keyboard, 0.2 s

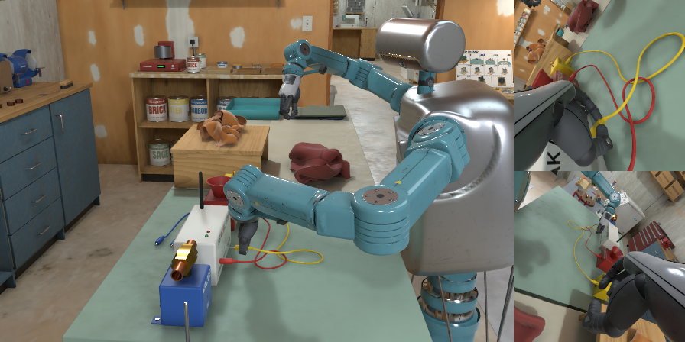R 101 348 1553, 0 100 -1, -41 0 -91, 12, tips 17 27 106, 18 66 108, 6 43 74. L -33 540 1046, -18 98 1, -9 0 -100, 1, tips 18 -35 106, 19 -56 107, 7 -45 63. Camera 570, 0 32 95, 100 0 0

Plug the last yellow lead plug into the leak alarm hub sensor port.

L> x1
